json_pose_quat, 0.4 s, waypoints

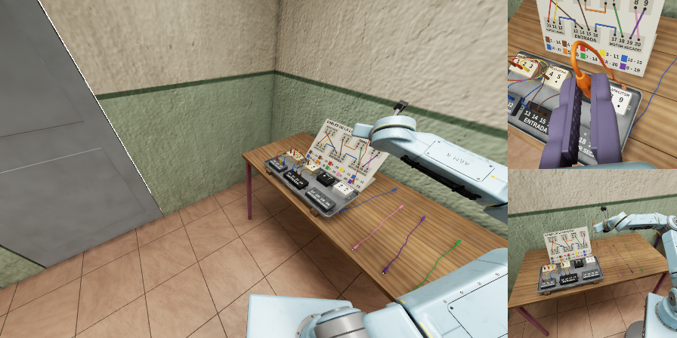R 593 -208 446, 83 -35 -43, -39 -92 0, 9. Base. Camera 25 190 741, 76 5 -65, 6 -100 0
{"arm": {"position": [0.593, -0.208, 0.446], "rotation": [0.106, 0.828, -0.166, 0.525], "gripper": 0.009}, "base": [0.000, 0.000, 0.000]}

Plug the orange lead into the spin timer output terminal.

{"arm": {"position": [0.594, -0.205, 0.446], "gripper": 0.000}}
